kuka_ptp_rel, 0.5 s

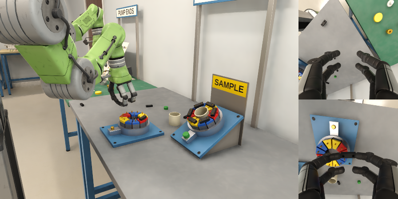R joints -50 -29 55 86 125 134 82, 325 56 983, 14 2 -99, -11 99 1, 29, tips 18 -22 131, 18 23 130, -18 17 128, -18 -17 128. L joints 46 -22 87 49 128 148 -53, 386 460 1079, 11 -9 -99, 64 77 0, 40, tips 19 28 146, 18 -28 146, -18 -27 146, -18 28 147. Torso joints 847. Base. Camera 13 -710 1263, 46 83 -31, 87 -49 -1

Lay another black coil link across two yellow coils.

R: PTP_REL {A1 3.92, A2 -5.24, A3 -4.48, A4 7.10, A5 2.55, A6 -4.10, A7 4.73}
R: GRIP(14.0)
R: SET_thumb({thumb_x 0.0, thumb_y -1.9, thumb_z 1.1})
R: SET_index({index_x 0.0, index_y 2.7, index_z 1.9})
R: SET_middle({middle_x 0.0, middle_y 2.2, middle_z 1.1})
R: SET_ring({ring_x 0.0, ring_y -1.7, ring_z 1.1})
L: PTP_REL {A1 0.00, A2 0.05, A3 -0.04, A4 -0.02, A5 0.01, A6 -0.02, A7 0.01}
L: GRIP(40.5)
